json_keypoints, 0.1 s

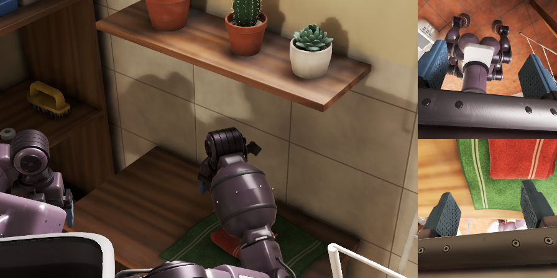R 660 -379 947, 19 3 -98, -68 -72 -16, 80. L 529 6 1037, 0 0 -100, 0 -100 0, 94. Camera -579 -221 1988, 81 -9 -57, -12 -99 -2
{"right": {"points": [636.5, -382.3, 1065.1, 693.6, -342.6, 955.3, 626.0, -414.7, 939.6]}, "left": {"points": [529.1, 6.3, 1157.0, 529.3, -50.5, 1037.0, 529.2, 63.5, 1037.1]}}

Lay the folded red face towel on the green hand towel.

{"right": {"points": [639.5, -376.8, 1067.4, 696.6, -336.8, 957.7, 629.0, -409.0, 941.8]}, "left": {"points": [529.4, 5.9, 1157.6, 529.6, -50.9, 1037.5, 529.5, 63.1, 1037.7]}}
